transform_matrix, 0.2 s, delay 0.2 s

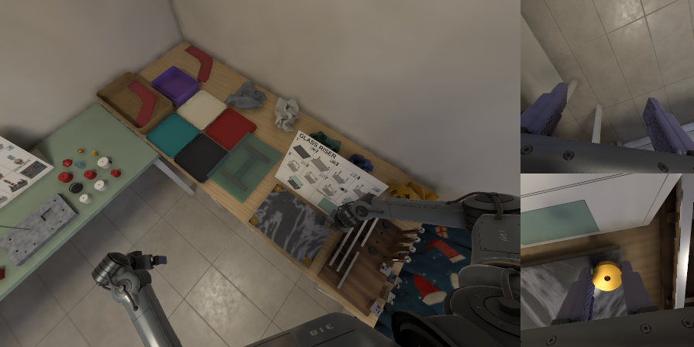R 241 -373 48, -1 1 -100, -82 -57 0, 35. L 304 395 162, 0 0 -100, 0 100 0, 94. Base. Head -17 68. Camera 215 -17 986, 36 -11 -92, -30 -96 0
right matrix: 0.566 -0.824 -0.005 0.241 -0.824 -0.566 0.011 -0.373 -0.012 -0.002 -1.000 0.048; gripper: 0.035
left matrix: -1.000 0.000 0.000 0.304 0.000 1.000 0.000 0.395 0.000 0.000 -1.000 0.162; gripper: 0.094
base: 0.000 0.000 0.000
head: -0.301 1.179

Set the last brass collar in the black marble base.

right matrix: 0.566 -0.824 -0.005 0.240 -0.824 -0.566 0.010 -0.373 -0.011 -0.002 -1.000 0.039; gripper: 0.024
left matrix: -1.000 0.000 0.001 0.304 0.000 1.000 0.000 0.395 -0.001 0.000 -1.000 0.162
